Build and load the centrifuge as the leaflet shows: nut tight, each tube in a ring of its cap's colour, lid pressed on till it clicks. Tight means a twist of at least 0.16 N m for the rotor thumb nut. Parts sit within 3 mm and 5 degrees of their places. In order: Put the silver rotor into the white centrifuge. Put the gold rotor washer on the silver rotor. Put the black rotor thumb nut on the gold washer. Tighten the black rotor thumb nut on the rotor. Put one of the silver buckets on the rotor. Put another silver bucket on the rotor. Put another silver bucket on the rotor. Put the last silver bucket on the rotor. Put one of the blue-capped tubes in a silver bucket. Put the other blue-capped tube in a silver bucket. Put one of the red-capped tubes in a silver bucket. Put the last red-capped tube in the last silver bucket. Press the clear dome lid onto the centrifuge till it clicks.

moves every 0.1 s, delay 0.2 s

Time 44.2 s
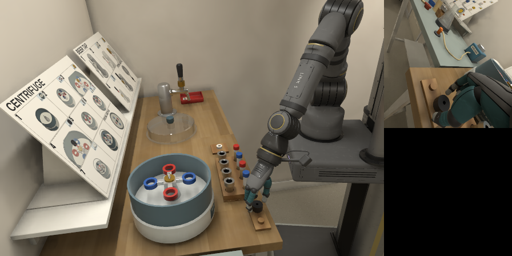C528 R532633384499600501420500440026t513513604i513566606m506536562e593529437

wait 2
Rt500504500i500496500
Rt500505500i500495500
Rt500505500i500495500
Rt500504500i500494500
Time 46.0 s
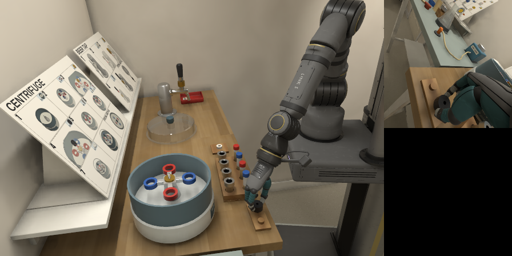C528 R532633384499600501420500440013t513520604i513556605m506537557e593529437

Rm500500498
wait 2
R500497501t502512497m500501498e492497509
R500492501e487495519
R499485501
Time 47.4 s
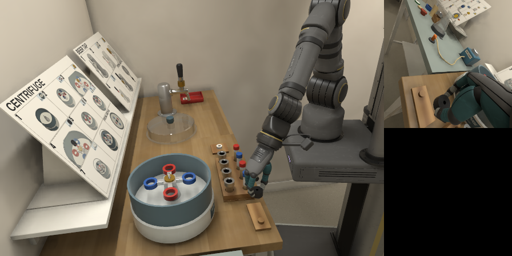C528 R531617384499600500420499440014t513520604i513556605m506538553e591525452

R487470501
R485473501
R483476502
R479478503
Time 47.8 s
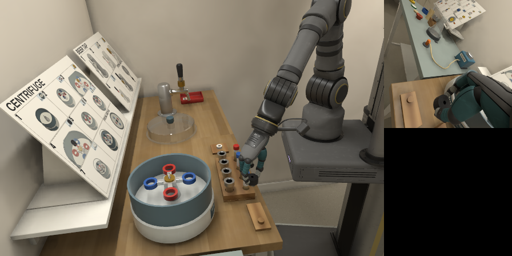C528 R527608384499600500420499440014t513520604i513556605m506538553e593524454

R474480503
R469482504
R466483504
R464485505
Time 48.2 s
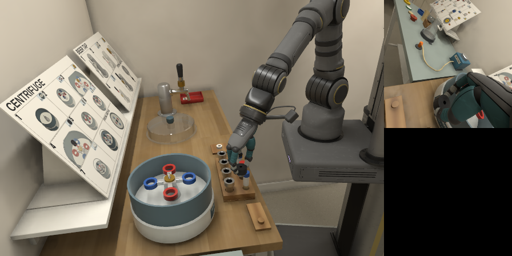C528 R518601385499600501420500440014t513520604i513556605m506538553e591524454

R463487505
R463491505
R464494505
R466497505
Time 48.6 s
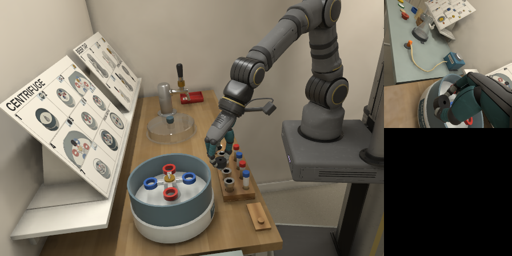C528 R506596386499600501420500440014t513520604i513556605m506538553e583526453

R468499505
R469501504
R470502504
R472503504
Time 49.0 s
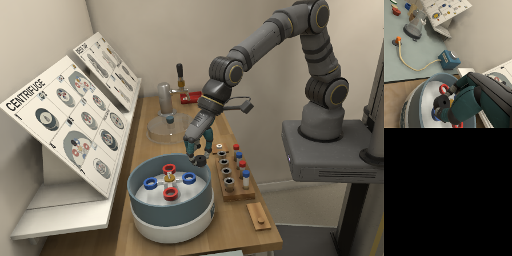C528 R493596387499600501420500440014t513520604i513556605m506538553e575530451

R474505504
R475505503
R476506503
R479506503
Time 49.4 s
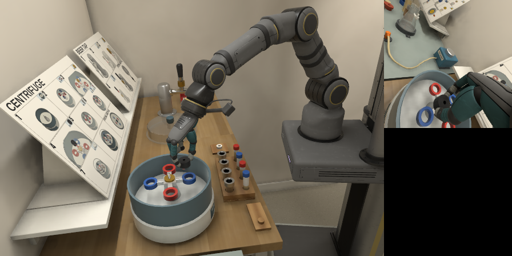C528 R485597388499600501420500440014t513520604i513556605m506538553e568534450

R481506504
R484506503
R486505503
R492504502t503512497
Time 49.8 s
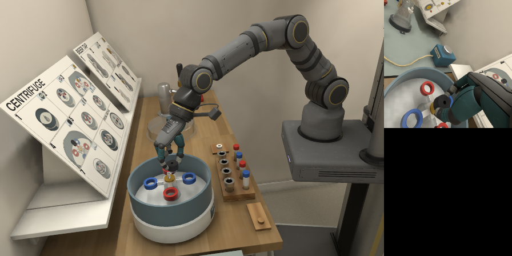C528 R478600389499600501420500440014t513520604i513556605m506538553e563539449

R496501501
hold
hold
hold
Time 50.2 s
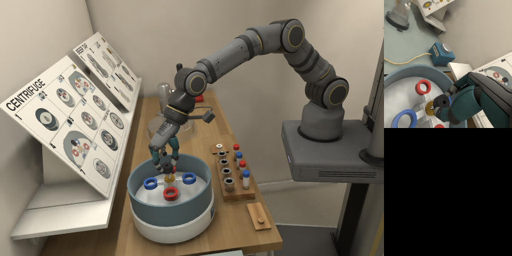C528 R475601389499600501420500440014t515520604i513556605m506538553e561540448

Rt500512497
hold
R501499501
hold
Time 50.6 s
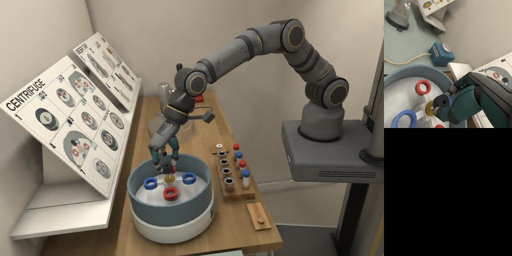C528 R475601389499600501420500440014t515520604i513556605m506538553e561540448

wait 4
R500500502
R500501502
hold
R500501501
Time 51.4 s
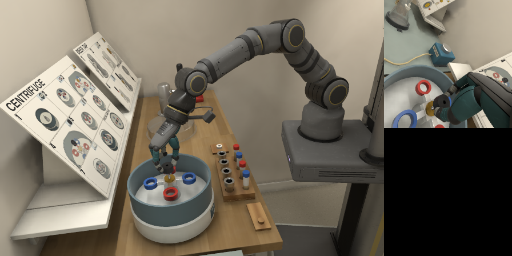C528 R476601389499600501420500440014t515520604i513556605m506538553e561540449

R500501501
R501502502
R501502502
R500502501t499512497
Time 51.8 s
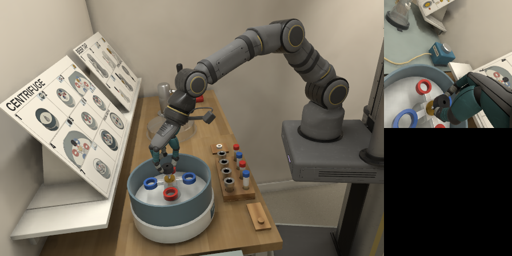C528 R476602389499600501420500440014t515520604i513556605m506538553e561540449

R500502501
R500503501
R500503501
R500503501
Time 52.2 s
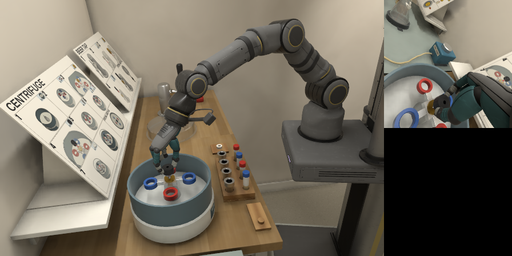C528 R476603390499600501420500440013t513520604i513556605m506538553e561540449

R500503501
R500502501
R499502502
R500499501
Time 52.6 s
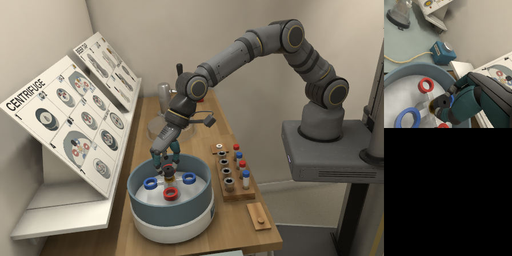C528 R476604389499600500420499440014t513520604i513556605m506538553e561540449

Rt502511497
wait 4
Rt501509498i501492498
Rt500500499i500500499m500500501
Rt500495500i500505500m500500502
Rt497496500i503504500m500500503
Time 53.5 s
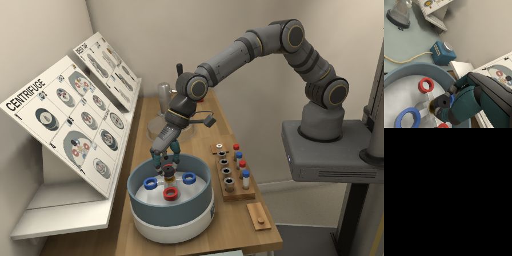C528 R476604389499600500420499440015t513520604i514557605m506538553e561540449

Rt491499500i508501500
Rt487503500i513497500m500500502
Rt487506500i512494500
Rt493507500i506493500m500500501
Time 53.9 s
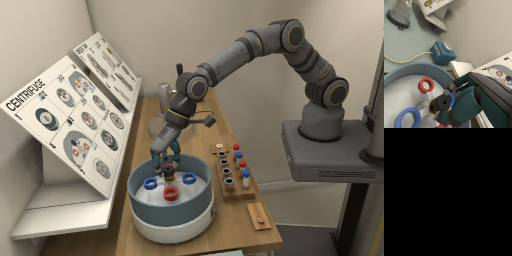C528 R476604389499600501420500440018t505517604i521559605m506538556e561540449

Rt501509500i500491499m500500501
Rt506511499i495490498
Rt507510499i494490498m500500501
Rt508506499i495493498
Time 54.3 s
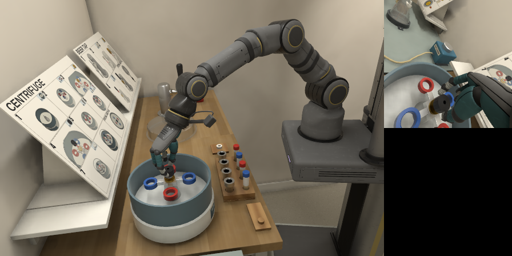C528 R476604390499600501420500440006t500525604i527551605m506538557e561540449

Rt509505500i495494498
R499500502t510505499i494494497
Rt510506499i493494498m500500501
Rt510507498i493494497
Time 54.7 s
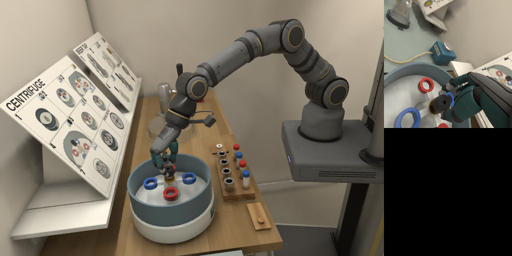C528 R476604390499600500420499440009t503523604i524552606m506538558e561540449

Rt510508498i493493497
Rt510509497
Ri496491498
R500499501t506510498
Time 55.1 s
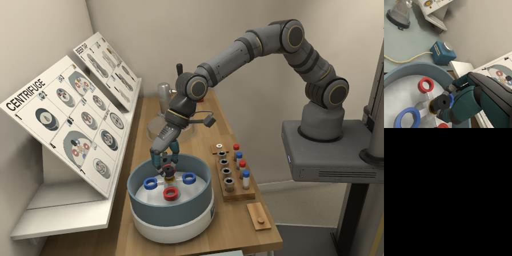C528 R476604390499600500420500440013t511521604i516556605m506538559e561540449

Rt502498500i498502500
Rt501495500i499504500
Rt499496500i501504500
Rt494498500i506502500
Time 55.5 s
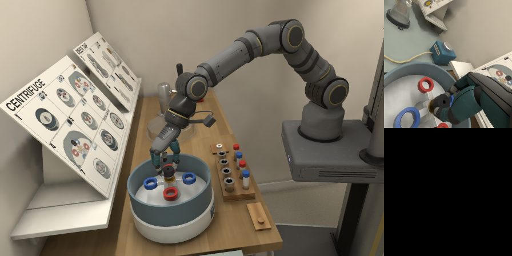C528 R476604390499600501420500440017t515518604i513558606m506538559e561540449

Rt487502500i512498500
Rt485505500i514495500
Rt489507500i510494500
Rt497508500i503492499
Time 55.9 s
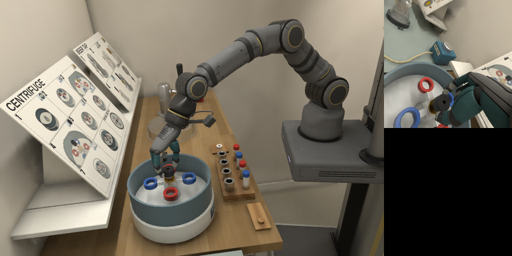C528 R476604390499600501420500440017t503518604i524558606m506538559e561540449

Rt504510499i496490498
Rt507511499i494489498
Rt508507499i494492498
Ri495493498
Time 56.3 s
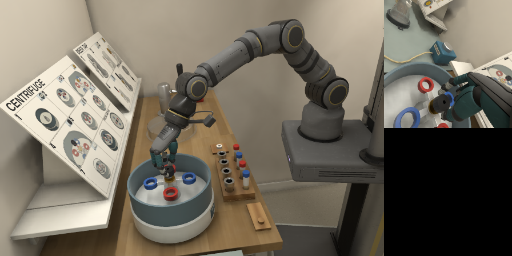C528 R476604390499600501420500440006t500525604i526551606m506538559e561540449

Rt509506499i494493497
Rt510506499i494493497
Rt511506498i493493497
Rt511507498i493493497
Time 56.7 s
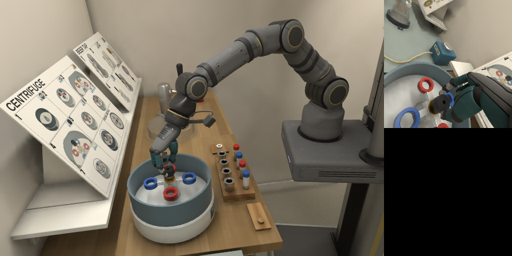C528 R476604390499600500420499440009t503523604i523553606m506538559e561540449

Rt511508498i494492497
Rt509509497i495491497
Rt508510497
Rt503499500i497501500
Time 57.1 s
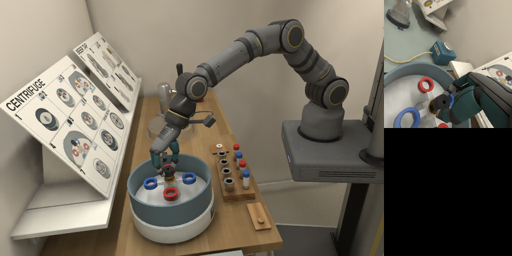C528 R476604390499600500420500440014t513520604i514556606m506538559e561540449

Rt502496500i498504500
Ri499504500
Rt497497500i504503500
R500500501t489500500i510500500
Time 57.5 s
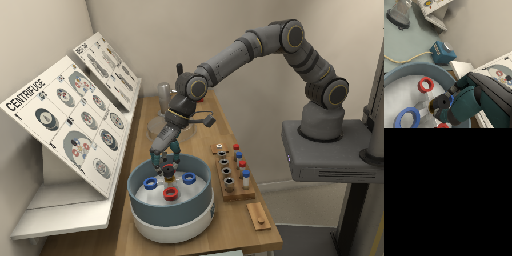C528 R476604390499600500420499440018t515517604i512559606m506538559e561540449

Rt485504500i514496500
Rt486506500i513494500
Rt494508500i506493500
Rt502510500i499491499
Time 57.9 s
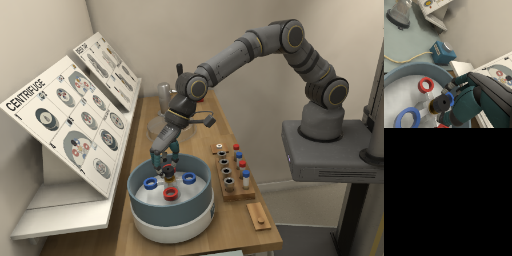C528 R476604390499600501420500440015t501519604i526557606m506538559e561540449

Rt507511499i494489498
Rt508507500
Rt508506499i495493498
Rt508506499i495493497
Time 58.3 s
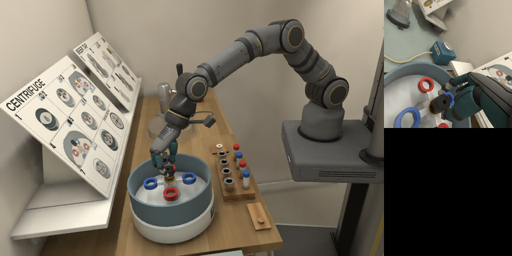C528 R476604390499600500420500440007t501525605i526551606m506538559e561540449

Rt509506498i494493497
Rt510506498i494493497
Rt511507498i493493497
Rt511508498i493493497
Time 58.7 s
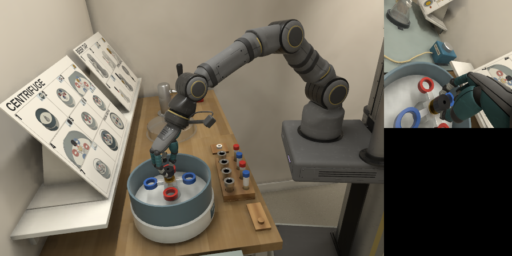C528 R476604390499600500420500440010t504522604i522553606m506538559e561540449

Rt510509498i494492498
Rt509510497i496491497
Rt505500500i497500500
Rt503498500i498502500
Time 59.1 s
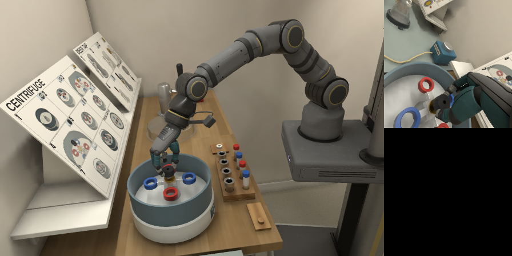C528 R476604390499600500420500440014t512520604i514556606m506538559e561540449

Rt502496500i499504500
Rt499497499i502503499
Rt492499500i507501500
Rt486503500i512498500
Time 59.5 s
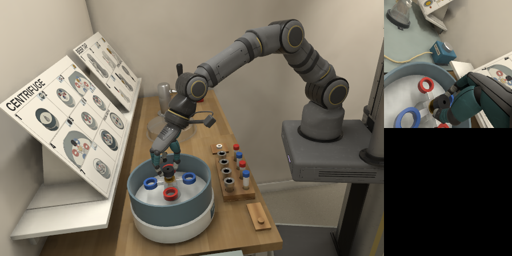C528 R476604390499600500420499440019t515516604i513559606m506538559e561540449

Rt485506500i514495500
Rt491507500i509493500
Rt499509499i502492499
Rt505511499i495490498
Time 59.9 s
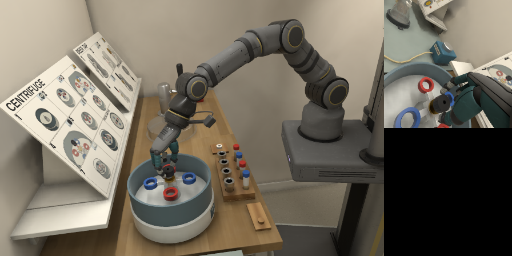C528 R476604390499600501420500440013t499520604i528556606m506538559e561540449

Rt507511499i494490498
Rt508506500i495493498
Ri495493498
Rt509505499i494494498
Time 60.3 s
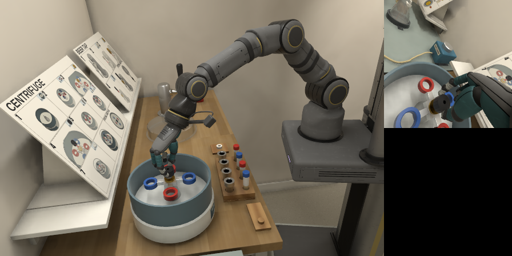C528 R476604390499600500420500440006t501525604i526551606m506538559e561540449

Rt510506498i494494497
Rt511506498i494493497
Rt511507498i494493497
Rt510508498i494492498
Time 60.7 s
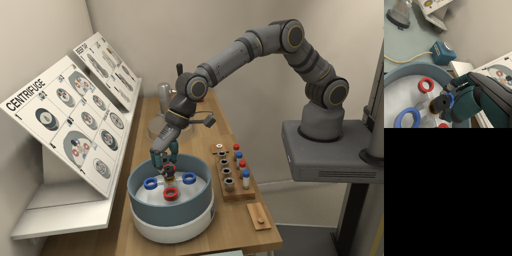C528 R476604390499600500420500440011t506522604i521554606m506538559e561540449

Rt509509497i495491497
hold
Rt503499500i497501500
Rt502496500i498505500
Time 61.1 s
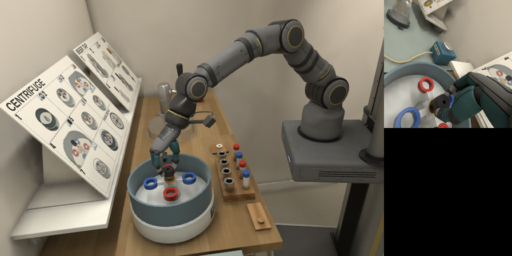C528 R476604390499600500420499440014t514520604i514556606m506538559e561540449

Rt501496500i500505500
Rt495497500i505503500
Rt488501500i511499500
Rt484505500i514495500
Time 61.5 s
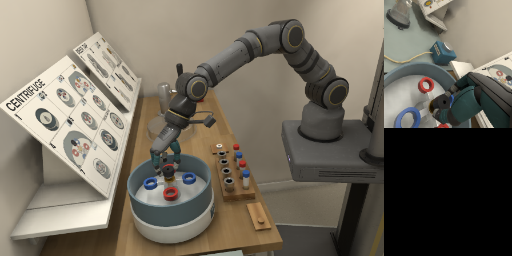C528 R476604390499600501420500440020t514516604i514560606m506538559e561540449

Rt488507500i511493500
Rt496508499i505492499
Rt503510499i498491498
Rt507511499i494489498
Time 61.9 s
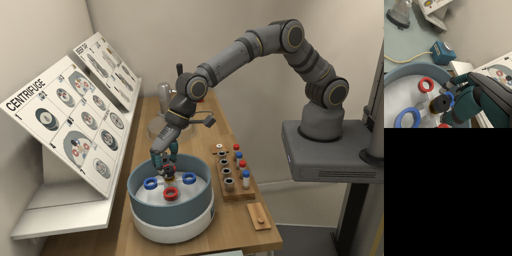C528 R476604390499600501420500440011t499522604i528554606m506538559e561540449

Rt508507500i494492498
Rt508506500i495493498
Rt509506499i495494497
Rt509506498i494494497
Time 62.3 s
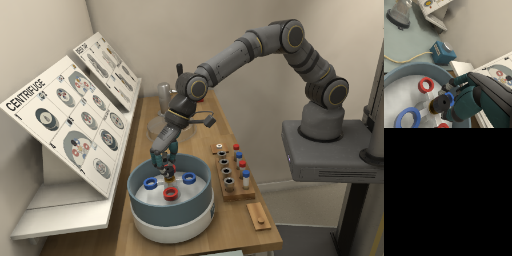C528 R476604390499600500420499440007t501524604i525551606m506538559e561540449

Rt510507498i493494497
Rt511507498i493493497
Rt511508498i494492498
Ri495491498
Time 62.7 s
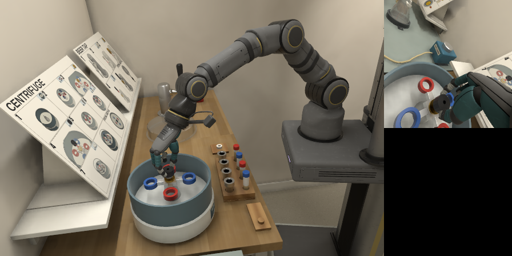C528 R476604390499600501420500440013t508521604i518555605m506538559e561540449

Rt508510498
Rt504500500i497500500
Rt502497500i498503500
Rt501496499i498504499
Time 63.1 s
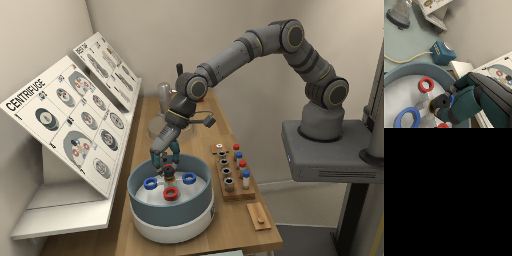C528 R476604390499600500420499440014t514520604i513556606m506538559e561540449

Rt498497499i503503499
Rt491499500i509501500
Rt486503500i514497500
Rt485506500i513494500
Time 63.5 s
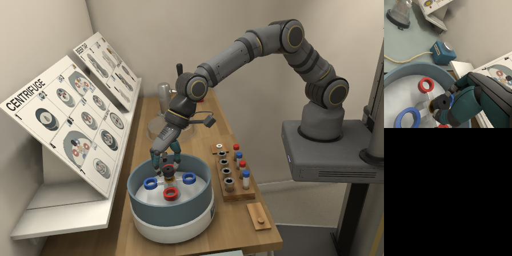C528 R476604390499600501420500440020t512516604i516560605m506538559e561540449

Rt492508500i507493500
Rt500509500i500492499
Rt506511499i495490498
Rt507510499i494490498
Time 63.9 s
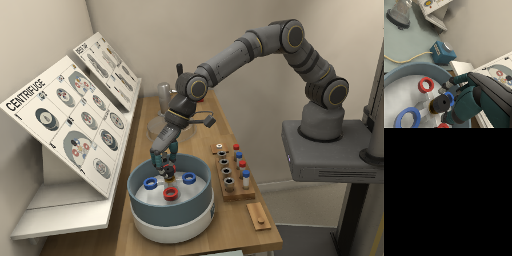C528 R476604390499600501420500440009t499524604i528553605m506538559e561540449

Rt508506499i495493498
Rt509506500i495493498
Rt509506499i494493497
Rt510506498i493494497
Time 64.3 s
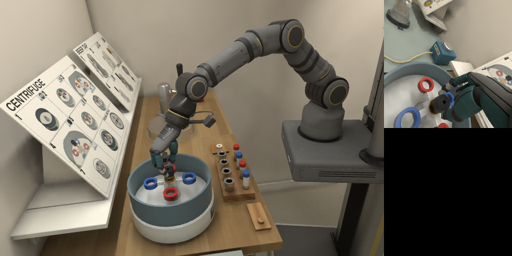C528 R476604390499600500420499440007t501524604i525552606m506538559e561540449

Rt511506498i493493497
Rt511507498i493493497
Rt510509498i494492498
Rt509510498
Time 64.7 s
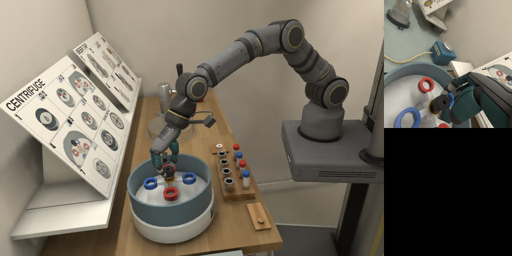C528 R476604390499600500420499440013t508521604i518555606m506538559e561540449

hold
Rt503498500i498502500
Rt503496500i499504500
Rt500496499i500504499
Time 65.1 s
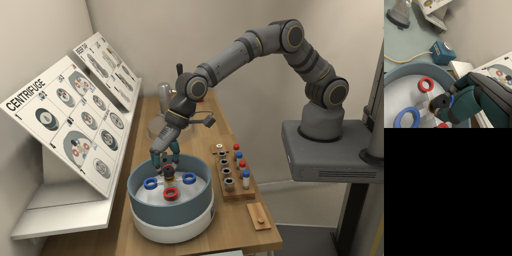C528 R476604390499600500420499440015t513519605i513557606m506538559e561540449

Rt494498499i506502499
Rt488502500i512498500
Rt485505500i514495500
Rt489507500i510493500
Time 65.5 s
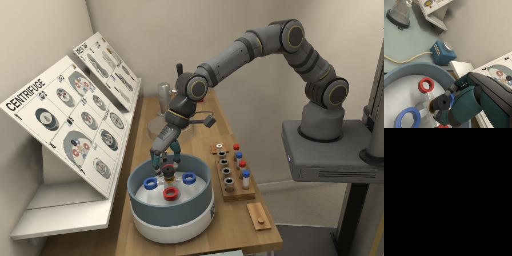C528 R476604390499600501420500440019t508516604i518560605m506538559e561540449

Rt497508500i503492500
Rt504510500i497490499
Rt507511499i494489498
Rt508507500i495493498
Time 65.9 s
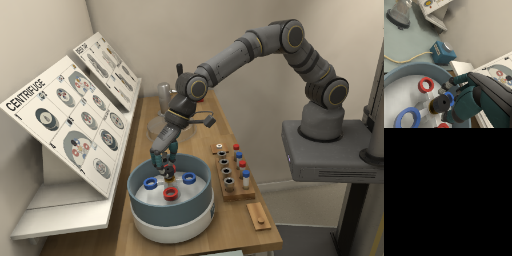C528 R476604390499600501420500440007t500525604i527551606m506538559e561540449

Rt508506499i495493497
Rt509506499i495494497
Rt510506498i494494497
Rt510506498i493494497
